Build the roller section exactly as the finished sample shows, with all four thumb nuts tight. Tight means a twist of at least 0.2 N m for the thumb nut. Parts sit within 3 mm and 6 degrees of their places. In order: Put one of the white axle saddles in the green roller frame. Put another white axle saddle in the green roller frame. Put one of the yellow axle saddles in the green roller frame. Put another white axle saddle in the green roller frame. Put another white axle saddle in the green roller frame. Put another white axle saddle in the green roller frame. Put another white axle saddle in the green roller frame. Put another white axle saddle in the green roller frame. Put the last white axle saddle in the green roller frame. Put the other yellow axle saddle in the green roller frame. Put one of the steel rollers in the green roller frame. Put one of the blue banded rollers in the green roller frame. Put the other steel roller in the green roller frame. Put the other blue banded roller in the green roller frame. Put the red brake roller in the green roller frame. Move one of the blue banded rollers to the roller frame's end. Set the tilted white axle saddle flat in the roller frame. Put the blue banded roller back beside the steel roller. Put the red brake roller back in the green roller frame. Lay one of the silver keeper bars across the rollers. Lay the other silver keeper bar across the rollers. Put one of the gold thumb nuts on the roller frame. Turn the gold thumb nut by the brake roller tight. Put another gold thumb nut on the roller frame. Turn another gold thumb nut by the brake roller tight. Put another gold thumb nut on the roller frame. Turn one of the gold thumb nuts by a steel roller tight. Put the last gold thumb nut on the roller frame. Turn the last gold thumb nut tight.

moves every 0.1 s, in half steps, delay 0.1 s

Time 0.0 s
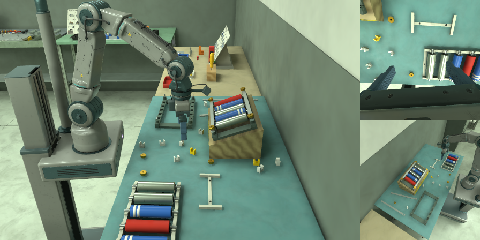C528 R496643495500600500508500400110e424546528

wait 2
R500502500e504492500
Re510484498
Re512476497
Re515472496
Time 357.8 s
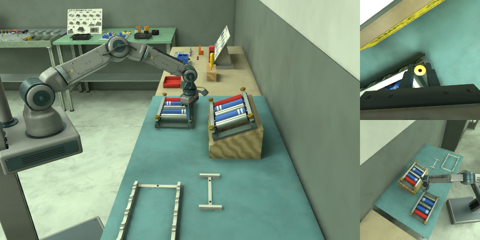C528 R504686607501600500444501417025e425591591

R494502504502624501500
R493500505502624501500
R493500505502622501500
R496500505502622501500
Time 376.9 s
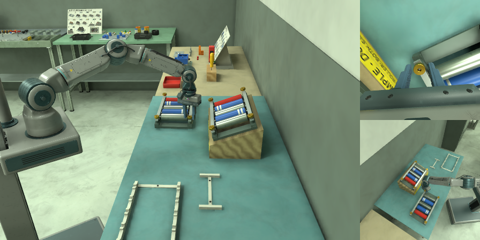C528 R504687607500600500405500532036e422597598

R502498501500378500500
R500498500500380500500
R497498501500406500464
R498500499500454500500
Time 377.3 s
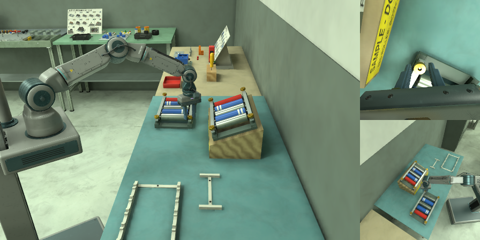C528 R504687608500600500416500446036e424593594

R500500500500488500500
hold
hold
hold
R498500499500550500500
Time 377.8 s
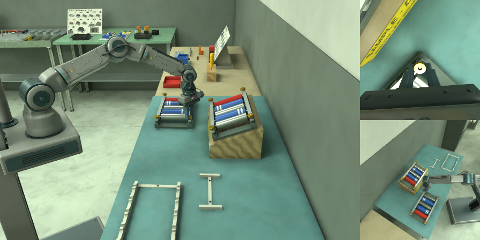C528 R503687608500600500429500429025e424592593

R498500499500600500500e489514522
R498502499500622500500
R498502499500622500500
R498502495502624501500
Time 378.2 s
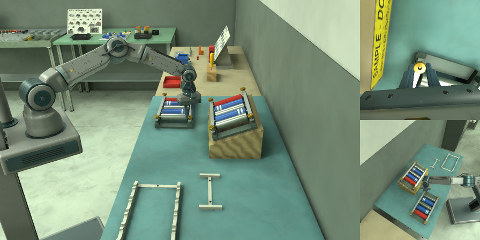C528 R504687608501600500402501479025e423594596

R497500496501624503500
R496500498500624500500
R496502503500620500500e489520522
R496502503500604500500
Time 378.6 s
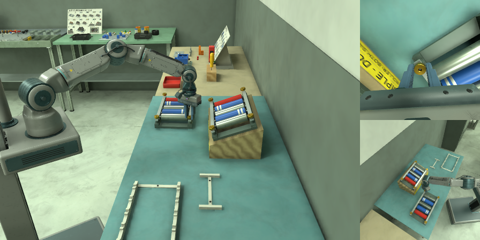C528 R504687607500600500423500564026e421597599

R498502504500584500500
R498500504500566500500
R499500502500550500500
R499500502500528500500
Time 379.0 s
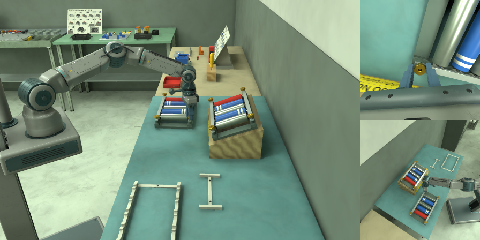C528 R504687607500600500477500597025e420600601

hold
hold
R499500502500500500515
R499500502500500500512
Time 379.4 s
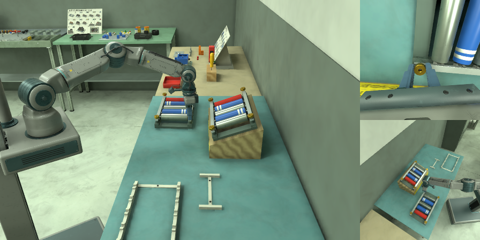C528 R504687607500600500489500599024e420601602

hold
hold
R501500498500492500500
R501500498500450500500
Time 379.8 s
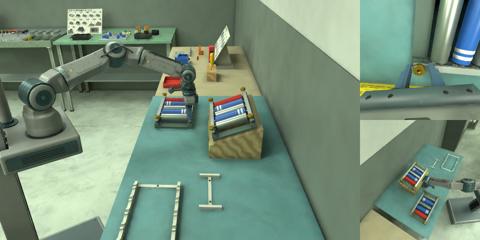C528 R503687608500600500489500599036e420601602

R501500498500406500500
R501500498500384500500e508488488
R499500497500380500500
R500500500500378500500
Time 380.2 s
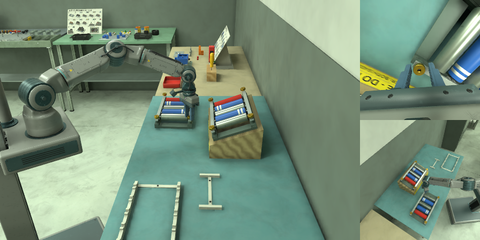C528 R504687607500600500437500578036e421599600

R500498500500378500500
R501500498499378502500
R500500500500378500500e509490486
R499502502500378500500
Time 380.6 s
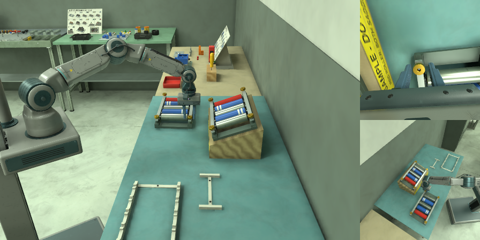C528 R503687607500600500400500499036e423595596

R498502504500380500500
R500498500500380500500
R501498498500378500500
R500500500500378500500
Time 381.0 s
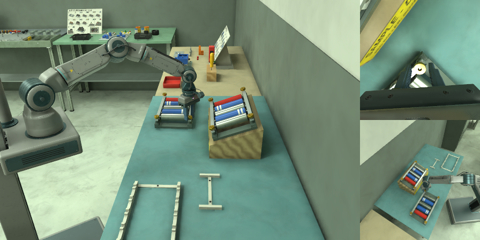C528 R503687607501600500439500421036e424592593

R502500501500380500500
R501498498499380502500
R500498500499378502500e510494480
R500500500500378500500
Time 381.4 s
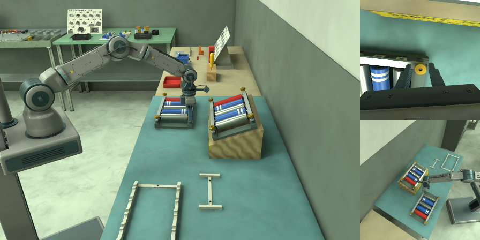C528 R504687607500600500523500403036e427590587

R498500499500380500500
R498500499500380500500
R500500500500378500500
R500502500500378500500
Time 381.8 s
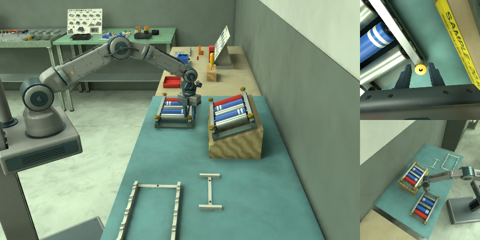C528 R504687607500600500591500458036e429588582

R500500500500380500500
R500500500500380500500
R500498500500388500464e510500480
R502500501500428500500
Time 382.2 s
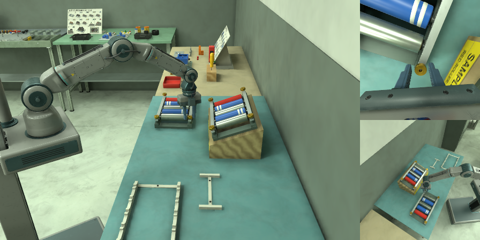C528 R504687607500600500589500545036e432588576

hold
R500500500500496500500
hold
hold
R500500500500550500500
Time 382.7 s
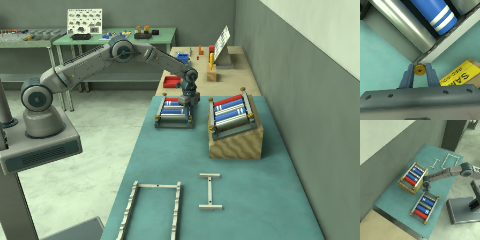C528 R504687608500600500571500571025e433588575

R500500500500600500500
R500500500500622500500
R500500500500622500500
R501500498500622500500
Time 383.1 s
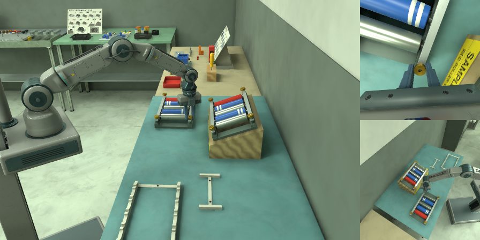C528 R504687608500600500598500521025e431588578

R498500499500622500500
R498498499500622500500e487506531
R497498501500624500500
R497498501500624500500
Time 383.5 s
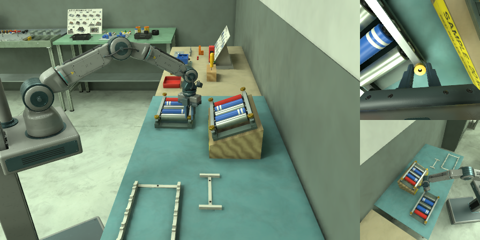C528 R504687607500600500577500437026e429589584

R497500501500622500500
R499500502500622500500
R499500502500622500500
R499500502500622500500
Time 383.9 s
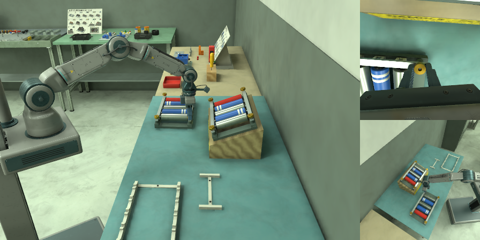C528 R504687607500600500498500400025e426591589

R499500502500622500500
R499500502500622500500e489514523
R500500500500622500500
R501500498500624500500
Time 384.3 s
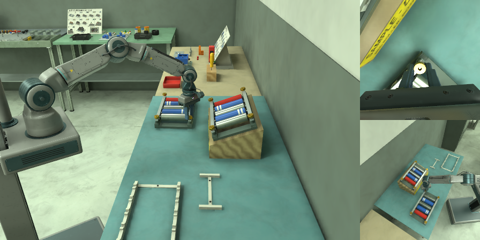C528 R503687608500600500421500439026e424593594

R500500496500622500500
R499500493500622500500
R497500496499624502500e488520521
R496502498500622500500
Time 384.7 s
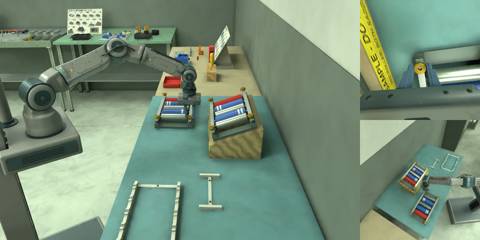C528 R504687608500600500403500524025e422596597

R497502501498620499500
R496502503499604502500
R500500504500584500500
R500500504500566500500
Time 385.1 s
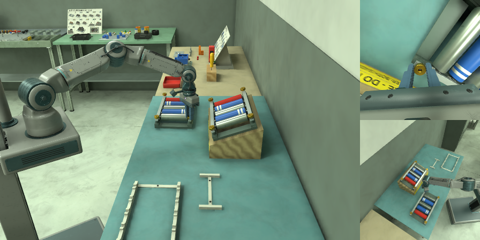C528 R504687607500600500453500588025e421600601

R498500504500550500500
R498500504500528500500
hold
hold
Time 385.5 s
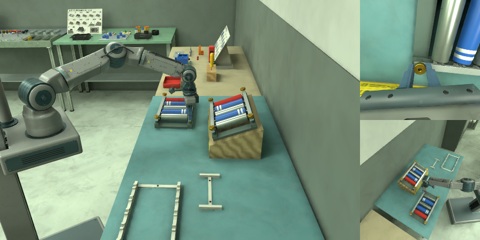C528 R504687607500600500489500599024e420601602

R498500504502500501514
R498500504502500501512
R499500502500498500500
hold
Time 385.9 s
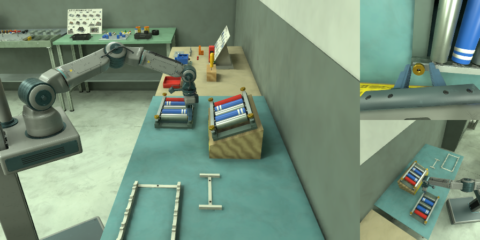C528 R504687608500600500490500599036e420601602

R502500496500492500500
R503500495500450500500
R502500496500406500500e504492493
R500500500500384500500
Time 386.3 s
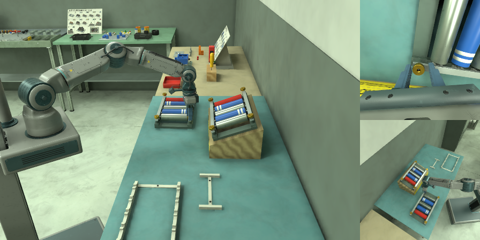C528 R504687608500600500475500597036e420600601

R499500502500378500500
R500500500500378500500
R499498497500378500500
R499498497500378500500
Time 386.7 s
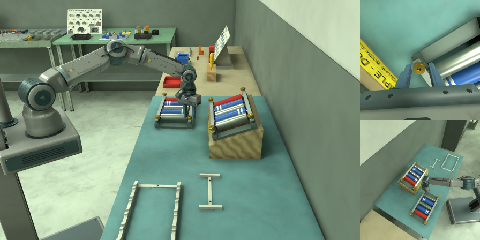C528 R504687608500600500409500542036e422597598

R500500500500380500500e507488486
R499500502500380500500
R498500504499378502500
R500498500500378500500
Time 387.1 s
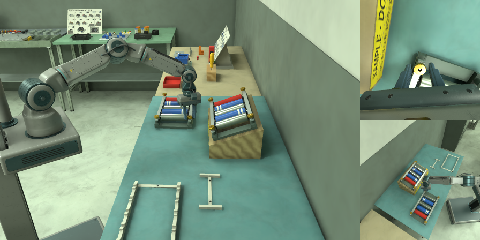C528 R504687607500600500410500456036e423594595

R501500498500378500500
R498502499500380500500
R501500503500380500500e511494483
R502498501499378502500
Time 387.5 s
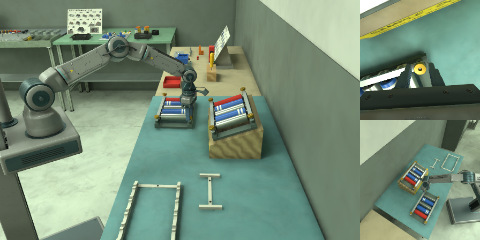C528 R503687607501600500479500402036e426591590

R500500500499378502500
R501500498500380500500
R498500499500380500500
R500498500500378500500
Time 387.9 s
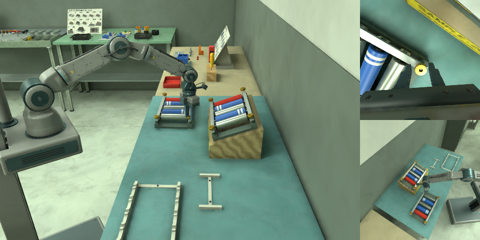C528 R504687607500600500563500423036e428589585

R500498500500378500500
R499500497500380500500
R498502499500380500500
R500500500500378500500e511498478
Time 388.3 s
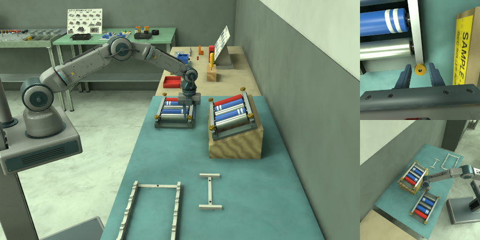C528 R504687607500600500600500501036e431588579

R500500500500386500464
R500500500500430500500
R500500500500474500500
R500500500
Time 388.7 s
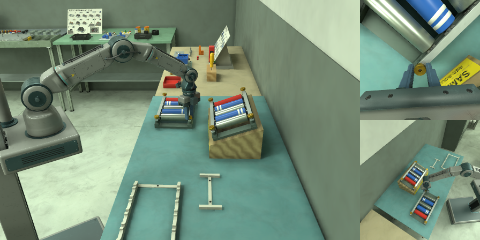C528 R504687607500600500572500569025e432587575

hold
hold
R500500500500550500500
R500500500500600500500
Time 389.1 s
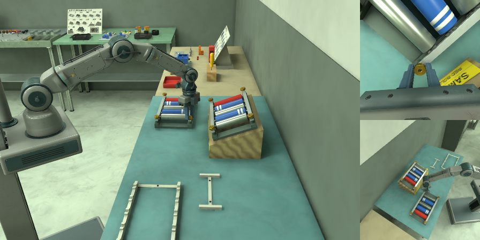C528 R504687607500600500573500568025e433588575

R498500499500622500500
R498500499500622500500
R498500499500622500500
R497500501500624500500e487508531
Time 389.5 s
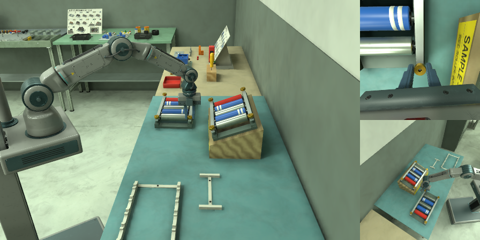C528 R504687607500600500599500488026e430588580

R496500500501622503500
R496500500502622501500
R496500503500624500500
R498498504500622500500
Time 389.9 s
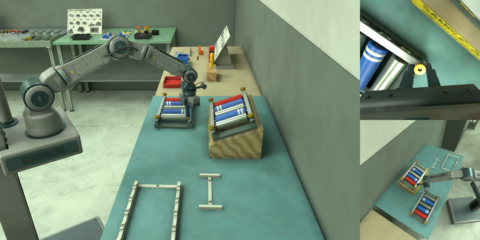C528 R504687607501600500552500414025e428589585

R498498504500622500500
R498500504502622501500e486514529
R498500504502622501500
R499502502500622500500
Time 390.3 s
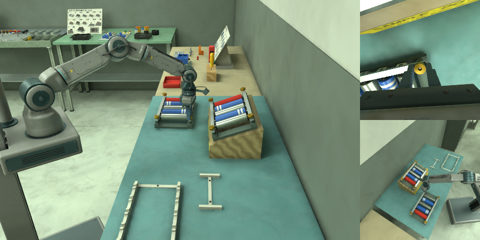C528 R503687607500600500466500406026e425591591

R501502503500622500500
R502502501500622500500
R501500498500624500500
R501500498500624500500
